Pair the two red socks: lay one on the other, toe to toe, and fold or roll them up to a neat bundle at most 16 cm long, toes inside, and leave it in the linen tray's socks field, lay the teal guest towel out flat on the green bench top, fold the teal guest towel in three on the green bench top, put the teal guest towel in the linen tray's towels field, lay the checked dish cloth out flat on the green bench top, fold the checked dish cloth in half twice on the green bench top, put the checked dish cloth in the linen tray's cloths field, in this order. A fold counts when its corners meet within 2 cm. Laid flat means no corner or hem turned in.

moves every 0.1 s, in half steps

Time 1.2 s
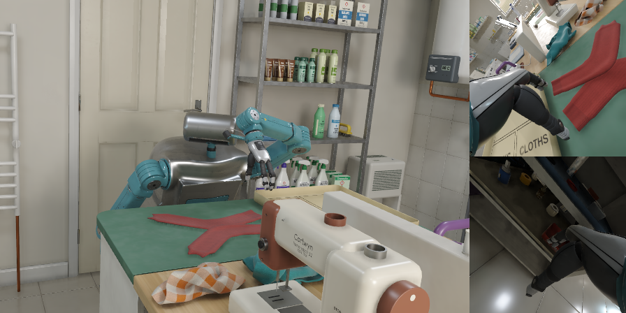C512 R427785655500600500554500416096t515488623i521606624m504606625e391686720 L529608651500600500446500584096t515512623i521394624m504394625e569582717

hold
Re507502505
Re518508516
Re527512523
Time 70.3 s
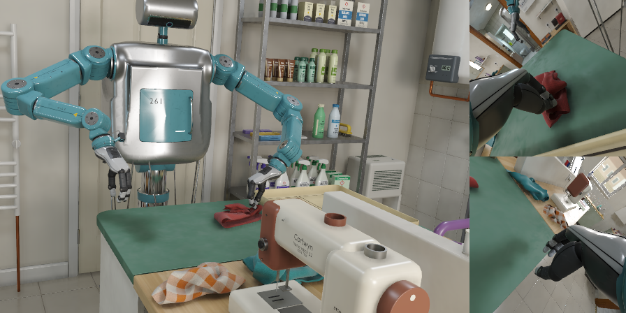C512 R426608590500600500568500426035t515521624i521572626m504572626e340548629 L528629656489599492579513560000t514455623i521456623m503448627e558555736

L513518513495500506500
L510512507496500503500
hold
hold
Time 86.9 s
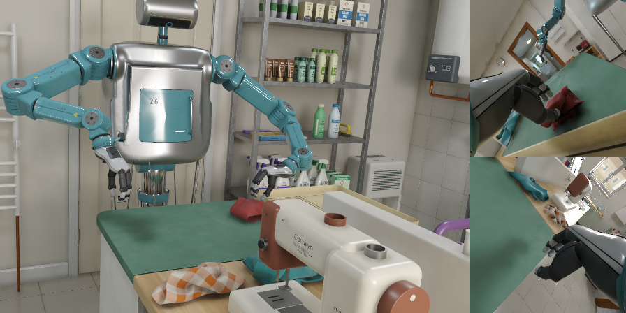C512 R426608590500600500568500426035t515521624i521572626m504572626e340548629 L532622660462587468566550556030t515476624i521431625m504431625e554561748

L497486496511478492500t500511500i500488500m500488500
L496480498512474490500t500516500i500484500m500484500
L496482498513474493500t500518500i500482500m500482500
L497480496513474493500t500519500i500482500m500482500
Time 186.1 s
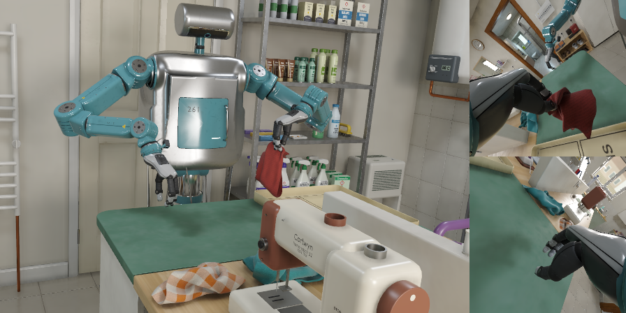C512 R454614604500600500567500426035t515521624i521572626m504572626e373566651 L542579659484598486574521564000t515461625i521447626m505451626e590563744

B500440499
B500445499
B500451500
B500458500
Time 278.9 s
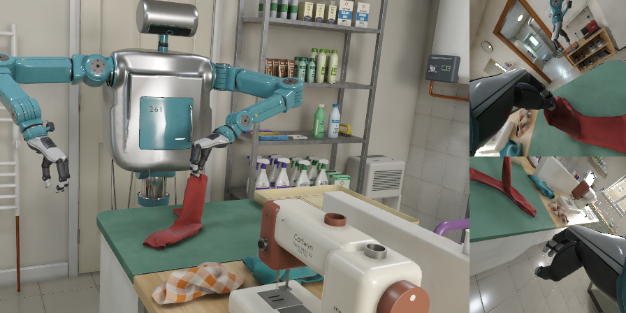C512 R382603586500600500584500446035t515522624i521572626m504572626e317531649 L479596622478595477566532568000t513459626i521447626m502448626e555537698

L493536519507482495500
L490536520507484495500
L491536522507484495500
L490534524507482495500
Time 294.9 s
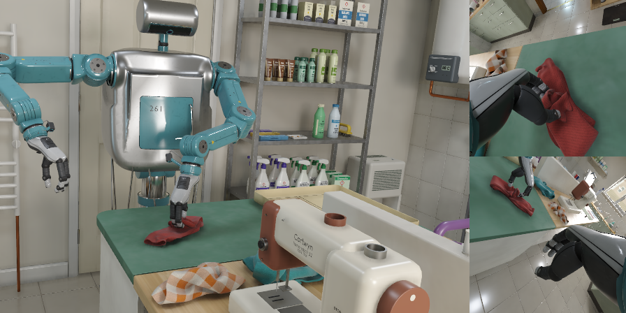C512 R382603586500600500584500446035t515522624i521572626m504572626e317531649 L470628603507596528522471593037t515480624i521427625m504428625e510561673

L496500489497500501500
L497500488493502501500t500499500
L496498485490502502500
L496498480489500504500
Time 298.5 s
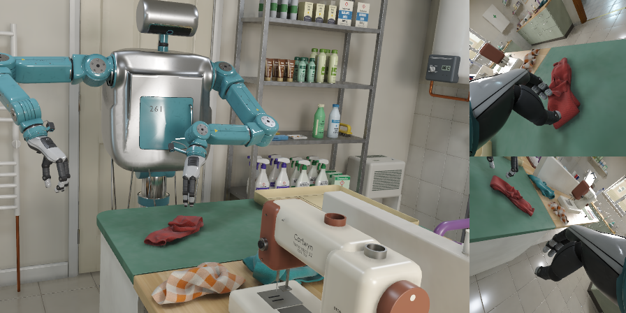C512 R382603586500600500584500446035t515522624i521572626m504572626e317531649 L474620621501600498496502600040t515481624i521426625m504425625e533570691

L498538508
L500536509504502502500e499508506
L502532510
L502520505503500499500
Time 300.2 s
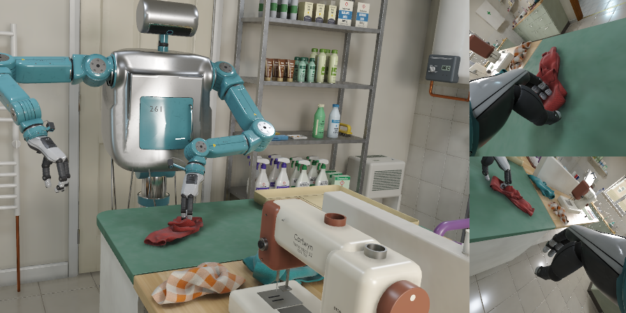C512 R382603586500600500584500446035t515522624i521572626m504572626e317531649 L473633623500600500497500600040t515481624i521426625m504425625e530576694

hold
Li500500501m500500501
L500504500
Lm500501501
L500504500
hold
L499506502
Li500499500m500499500
hold
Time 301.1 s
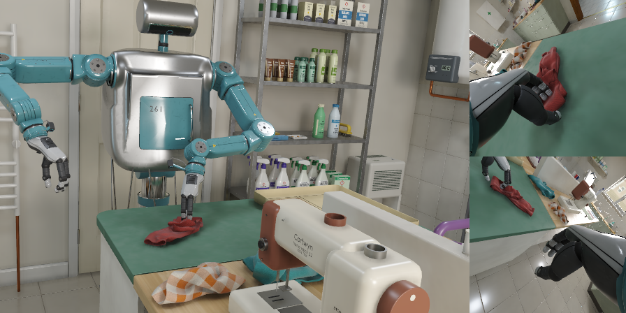C512 R382603586500600500584500446035t515522624i521572626m504572626e317531649 L473634623500600499497501600040t515481624i521426626m504426625e530576694

hold
Li500499499
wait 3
Lt500496500i500503501m500504500
Lm500505500
Lt500496500i500504500m500505500
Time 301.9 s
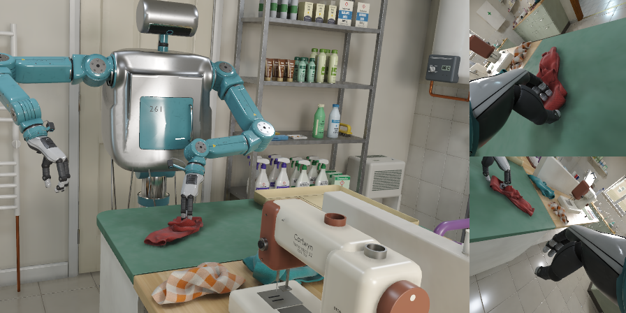C512 R382603586500600500584500446035t515522624i521572626m504572626e317531649 L473634623500600499497501600034t515478624i521428626m504429625e530576694

Lt500496500i500505500m500505500
Li500505500m500505500
Lt500497500i500504500m500505500
L501506503t500497500i500505500m500505500
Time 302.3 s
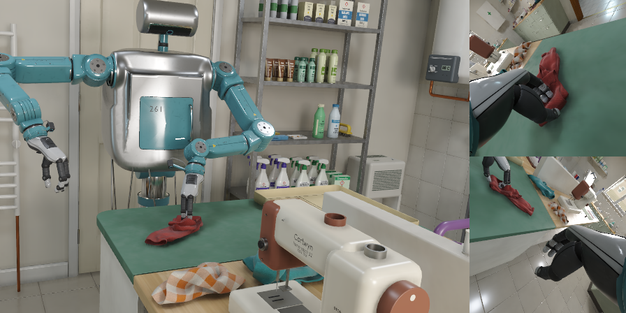C512 R382603586500600500584500446035t515522624i521572626m504572626e317531649 L473634623500600499497501600026t515475624i521433625m504434625e530576694

Lt500496500i500505500m500505500
Li500505500m500505500
Lt500496500i500506500m500505500
Lt500496500i500506500m500505500
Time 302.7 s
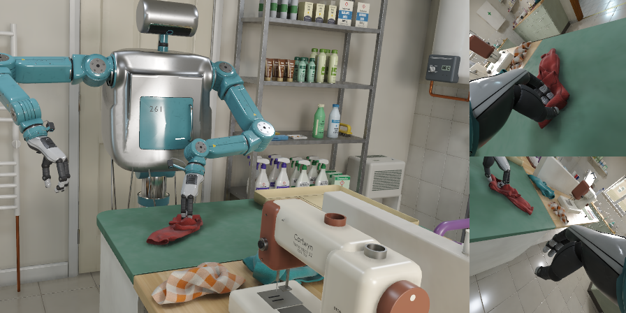C512 R382603586500600500584500446035t515522624i521572626m504572626e317531649 L473634623500600499497501600017t515471624i521438626m504440625e530576694

L501508503t500496500i500506500m500505500
Lt500496500i500506500m500505500
L501506503t500496500i500507499m500505500
Lt500495500i500507499m500505500
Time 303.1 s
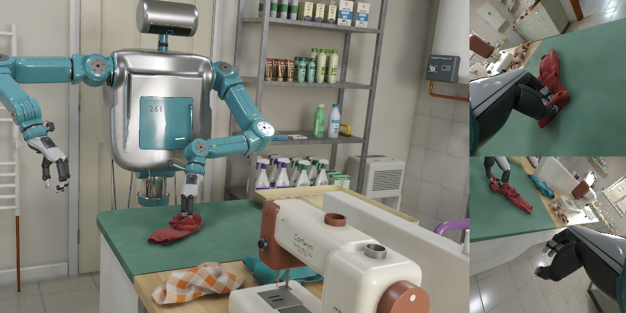C512 R382603586500600500584500446035t515522624i521572626m504572626e317531649 L473634623500600499497501600008t515467625i521444626m504445625e530576694

Lt500495500i500507499m500505500
Lt500494500i500506500m500505500
Lt500493500m500506500
Lt500496499i500503499m500504500
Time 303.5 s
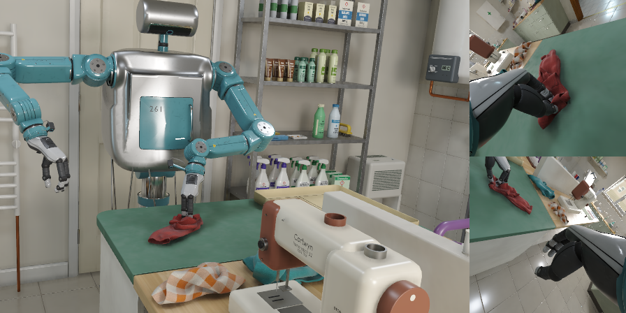C512 R382603586500600500584500446035t515522624i521572626m504572626e317531649 L473633623500600499497501600004t515467626i521447626m504449626e530576694

Lt501484495i499511496m501505497
Lt503471489i498519492m501510495
Lt505462482i497525488m501513493
hold
Li498524488
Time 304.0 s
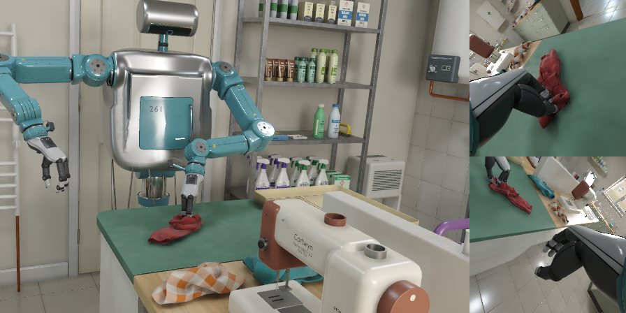C512 R382603586500600500584500446035t515522624i521572626m504572626e317531649 L473634623500600500497500600001t515466626i521449626m507450626e530576694

hold
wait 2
L499506502m497512493
hold
hold
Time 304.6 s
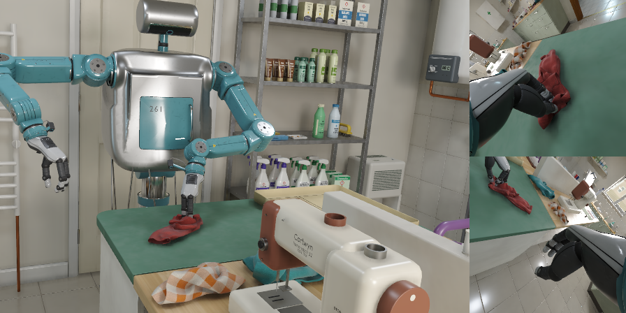C512 R382603586500600500584500446035t515522624i521572626m504572626e317531649 L473634623500600500497500600000t515465625i521449626m503451625e530576694

hold
hold
L501492498498500499500
L501480494494500499500
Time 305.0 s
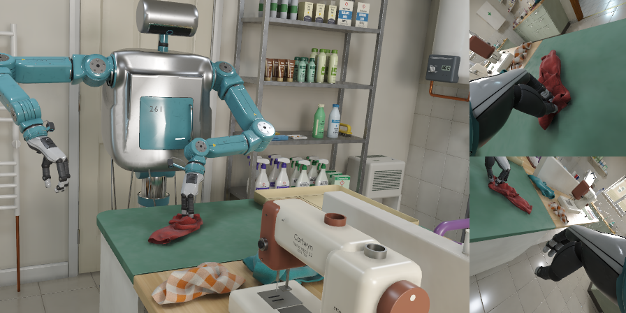C512 R382603586500600500584500446035t515522624i521572626m504572626e317531649 L473632623500600499497501600000t515465625i521449626m502451625e530576694

L501472489492500498500
L498468490494500499500
L496464489493500501500
L495464487491500500500
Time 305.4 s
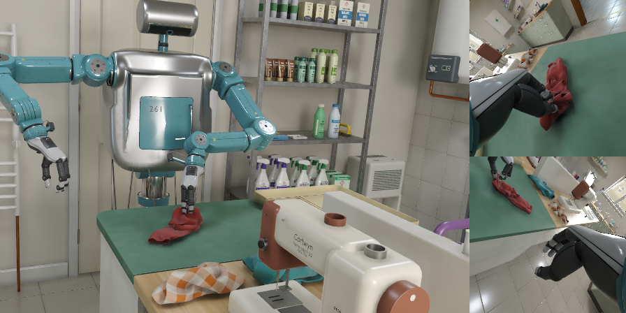C512 R382603586500600500584500446035t515522624i521572626m504572626e317531649 L473625621500600493497507600000t515465625i521449626m502451625e531574693

L495462482489500499500
L494458479489500499500
L492454476489500499500e499482484
L491452473487500498500
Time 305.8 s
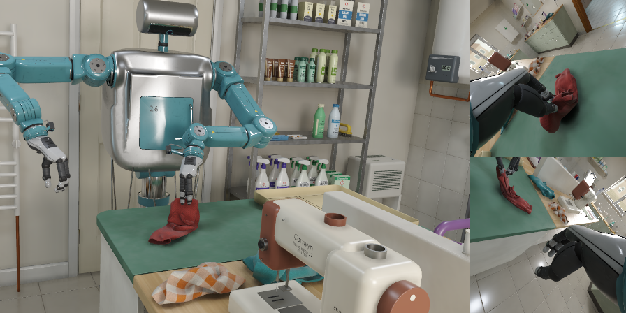C512 R382603586500600500584500446035t515522624i521572626m504572626e317531649 L472617616501599486497514599000t515465625i521449626m502451625e531572691

L491450473487500498500
L491446473487500500500
L491446473488500501500
L494448475489500499500
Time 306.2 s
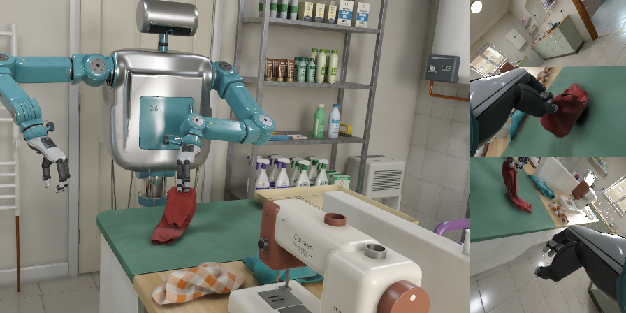C512 R382603586500600500584500446035t515522624i521572626m504572626e317531649 L469604609501597476497524597000t515465625i521449626m502451625e529569687

L496450480487500498500e503480486
L497450488487500500500
L503450490491498500500
L504450491494498499500
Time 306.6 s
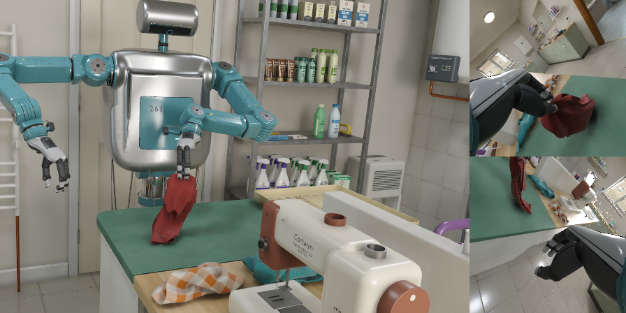C512 R382603586500600500584500446035t515522624i521572626m504572626e317531649 L470593606502595469497532595000t515465625i521449626m502451625e530565685

L506448492496498500500
L507448495496496500500
L508450497496496500500
L507452499496496500500e507476490
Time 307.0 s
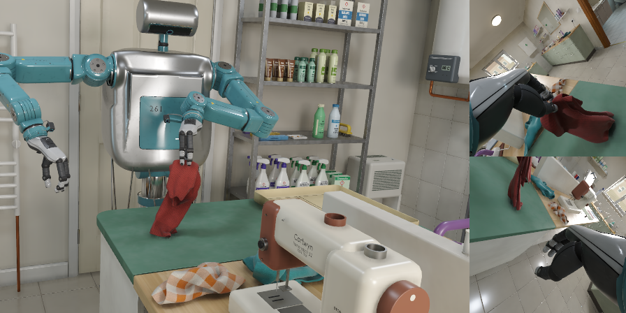C512 R382603586500600500584500446035t515522624i521572626m504572626e317531649 L471583605502594465494535594000t515465625i521449626m502451625e531561683

L511452501494496499500
L512454503
L508472502498498499500
hold
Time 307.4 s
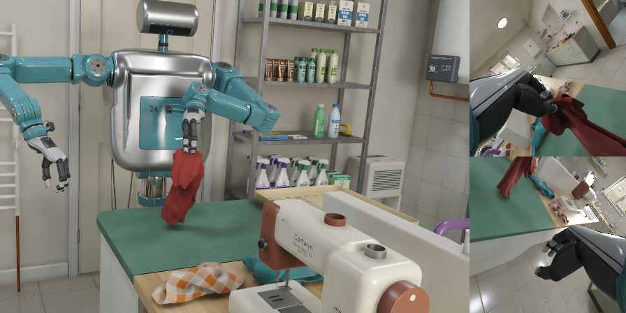C512 R382603586500600500584500446035t515522624i521572626m504572626e317531649 L473575605503593463493537593000t515465625i521449626m502451625e532557681

L500500500
hold
hold
hold
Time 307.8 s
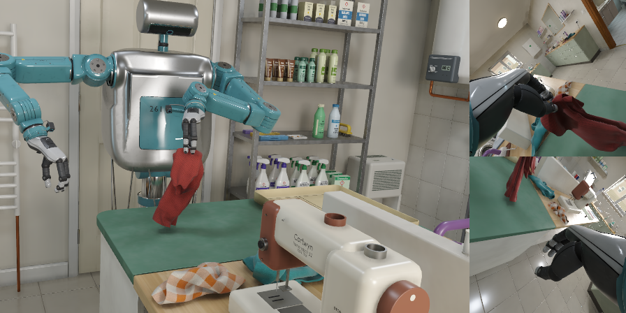C512 R382603586500600500584500446035t515522624i521572626m504572626e317531649 L473575605503593463493537593000t515465625i521449626m502451625e532557681

hold
hold
hold
hold
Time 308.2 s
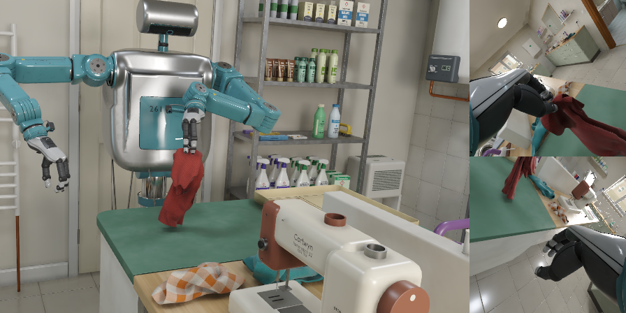C512 R382603586500600500584500446035t515522624i521572626m504572626e317531649 L473575605503593463493537593000t515465625i521449626m502451625e532557681

hold
hold
hold
hold
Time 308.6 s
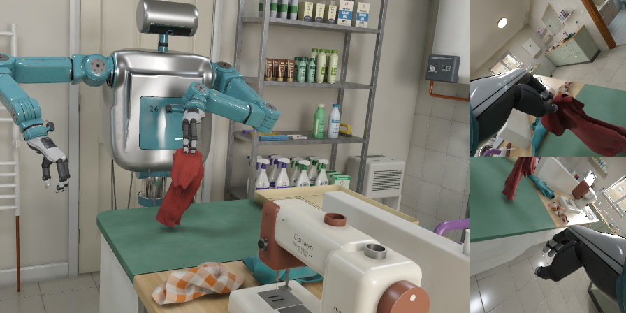C512 R382603586500600500584500446035t515522624i521572626m504572626e317531649 L473575605503593463493537593000t515465625i521449626m502451625e532557681

hold
hold
hold
hold
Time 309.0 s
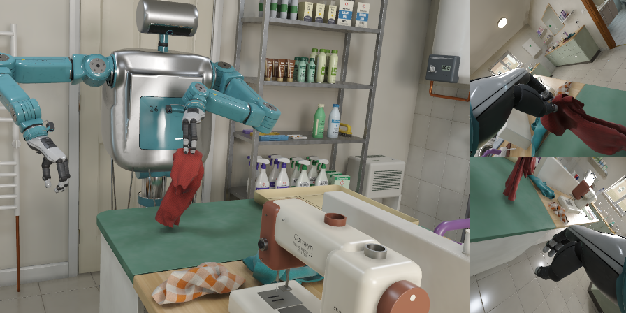C512 R382603586500600500584500446035t515522624i521572626m504572626e317531649 L473575605503593463493537593000t515465625i521449626m502451625e532557681

hold
hold
hold
hold
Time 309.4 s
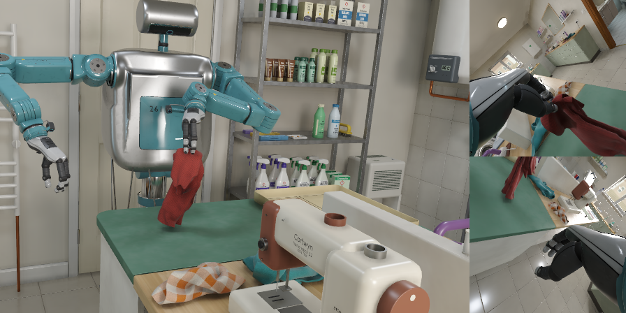C512 R382603586500600500584500446035t515522624i521572626m504572626e317531649 L473575605503593463493537593000t515465625i521449626m502451625e532557681

hold
hold
hold
hold
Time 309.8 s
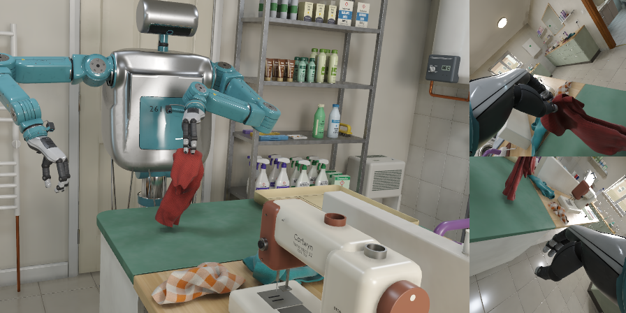C512 R382603586500600500584500446035t515522624i521572626m504572626e317531649 L473575605503593463493537593000t515465625i521449626m502451625e532557681

hold
hold
hold
hold
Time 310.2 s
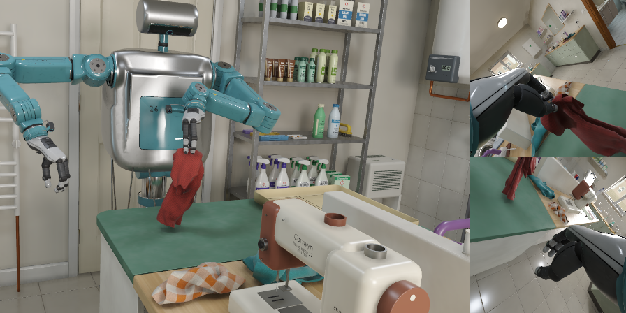C512 R382603586500600500584500446035t515522624i521572626m504572626e317531649 L473575605503593463493537593000t515465625i521449626m502451625e532557681

hold
hold
hold
hold
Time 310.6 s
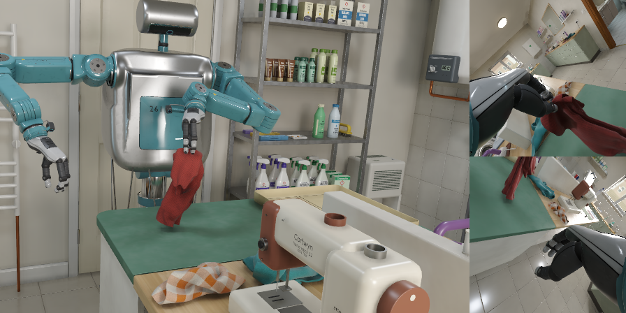C512 R382603586500600500584500446035t515522624i521572626m504572626e317531649 L473575605503593463493537593000t515465625i521449626m502451625e532557681

hold
hold
hold
hold
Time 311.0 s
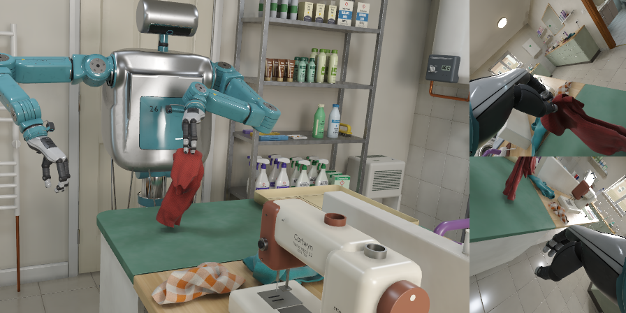C512 R382603586500600500584500446035t515522624i521572626m504572626e317531649 L473575605503593463493537593000t515465625i521449626m502451625e532557681

L518486513
L537474525498498499500
L548468530497496501500
L547466532497496501500e540482528
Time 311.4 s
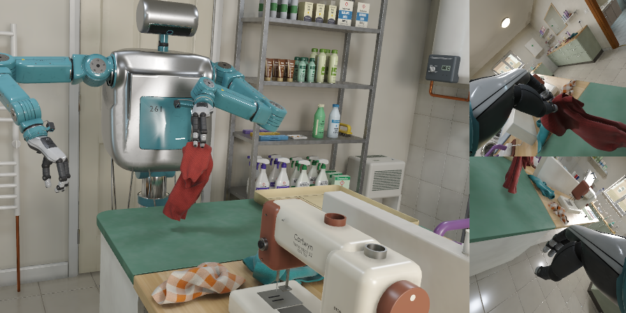C512 R382603586500600500584500446035t515522624i521572626m504572626e317531649 L481570610504592462491538592000t515465625i521449626m502451625e538556685

L547468532498496499500
L551472532
L553476533500496500500
L554478531
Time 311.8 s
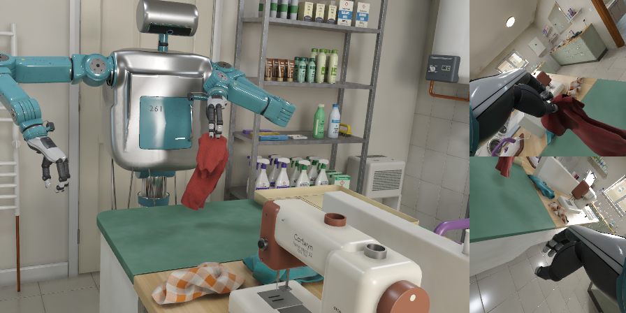C512 R382603586500600500584500446035t515522624i521572626m504572626e317531649 L492563617505592461489539591000t515465625i521449626m502451625e546553692

L557480530498496499500
L561484530e542484556
L562488532497498501500
L564488533497496501500
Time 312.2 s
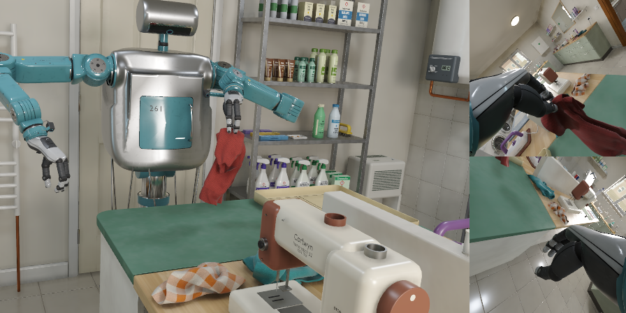C512 R382603586500600500584500446035t515522624i521572626m504572626e317531649 L505560624505591459487541590000t515465625i522449626m502451625e555550704

L566494534500494500500
L567500535500494500500
L574502536500494500500
L579500539502494501500e528472589
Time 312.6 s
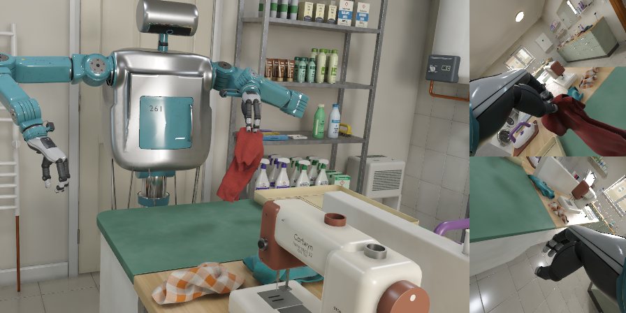C512 R382603586500600500584500446035t515522624i521572626m504572626e317531649 L520560631507591460483541590000t515465625i522449626m502451625e562547720

L583500540502494501500
L585500539500494500500
L586500542500494500500
L586498547500494500500
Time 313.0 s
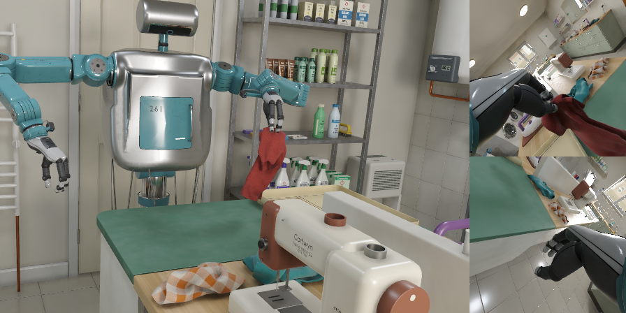C512 R382603586500600500584500446035t515522624i521572626m504572626e317531649 L539560640509591460479541589000t515465625i522449626m502451625e566540741

L587498545500492500500
L589500541500492500500
L590504539500494500500
L590504539500494500500
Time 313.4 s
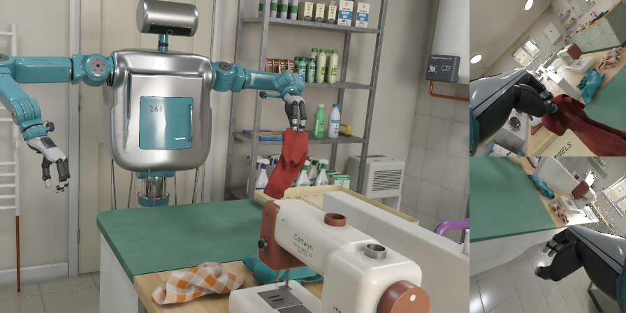C512 R382603586500600500584500446035t515522624i521572626m504572626e317531649 L558560649511591461475541588000t515465625i522449626m502451625e564531759

L591502538500494500500
L588502534500494500500
L584500534500492500500
L578498536501492498500
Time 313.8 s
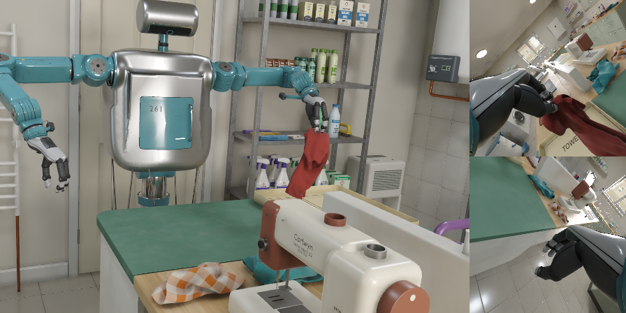C512 R382603586500600500584500446035t515522624i521572626m504572626e317531649 L577560656513591461471541586000t515465625i522449626m502451625e561525768

L572498535501494498500
L567498535500494500500
L566500534500494500500
L564504533500494500500
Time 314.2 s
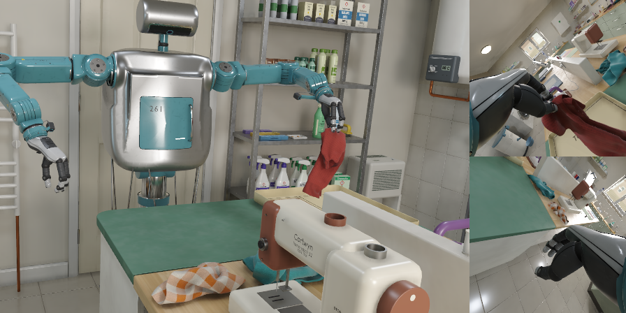C512 R382603586500600500584500446035t515522624i521572626m504572626e317531649 L592560663514591462467541585000t515465625i522449626m502451625e559521772

L562506528e497504505
L561508525500496500500
L561510525500496500500
L558510528501496498500
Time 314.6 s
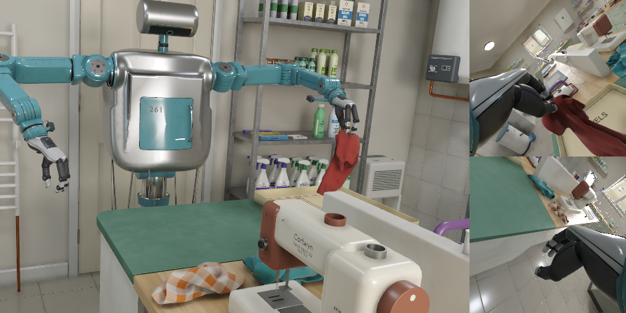C512 R382603586500600500584500446035t515522624i521572626m504572626e317531649 L605562669515591462465541584000t515465625i522449626m502451625e559522772

L556510527501496498500
L555512524500496500500
L555516524500496500500
L554516526500496500500
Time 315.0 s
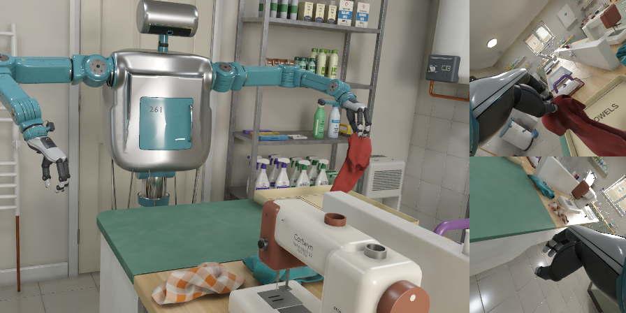C512 R382603586500600500584500446035t515522624i521572626m504572626e317531649 L617565674516591463463541583000t515465625i522449626m502451625e559524771

L552516525500496500500
L552516525501496498500
L551518523501496498500
L548520519500496500500
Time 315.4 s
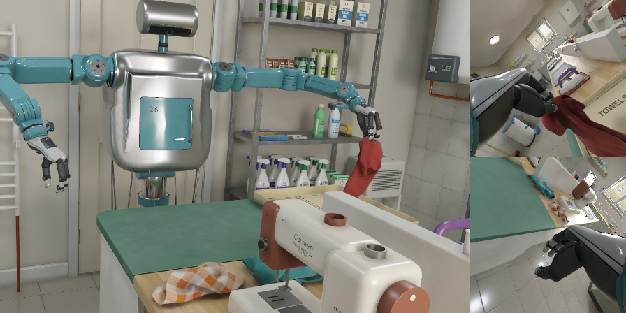C512 R382603586500600500584500446035t515522624i521572626m504572626e317531649 L628569679518591463461541582000t515465625i522449626m502451625e561527767

L545522517500496500500
L541522520500496500500
L540522519500496500500
L537522516501496498500
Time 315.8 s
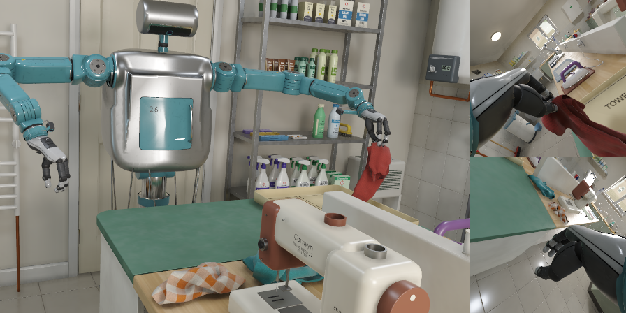C512 R382603586500600500584500446035t515522624i521572626m504572626e317531649 L637573683518591463459541581000t515465625i522449626m502451625e563530762

L522514509501496498500
hold
hold
hold
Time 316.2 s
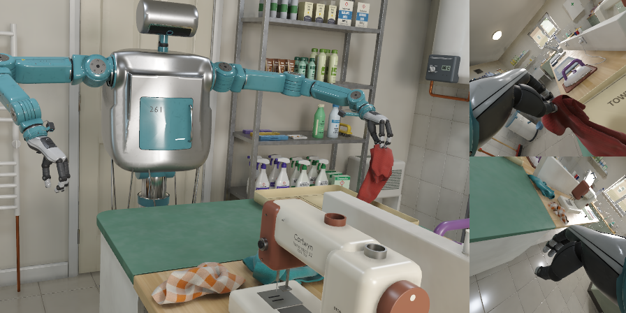C512 R382603586500600500584500446035t515522624i521572626m504572626e317531649 L639575684519591464458541581000t515465625i522449626m502451625e563532761

hold
hold
hold
hold
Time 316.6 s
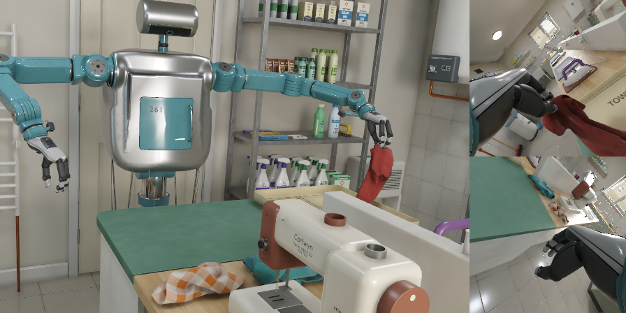C512 R382603586500600500584500446035t515522624i521572626m504572626e317531649 L639575684519591464458541581000t515465625i522449626m502451625e563532761

hold
hold
hold
hold
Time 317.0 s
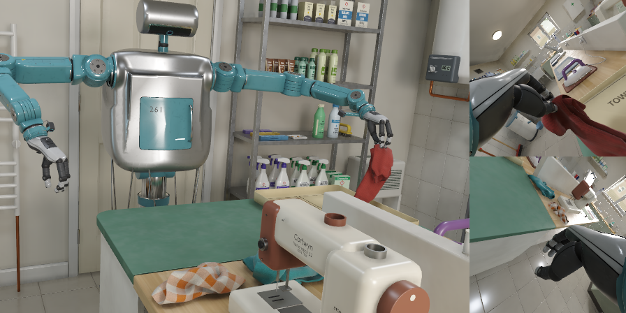C512 R382603586500600500584500446035t515522624i521572626m504572626e317531649 L639575684519591464458541581000t515465625i522449626m502451625e563532761

hold
L500500500499500502500
hold
hold
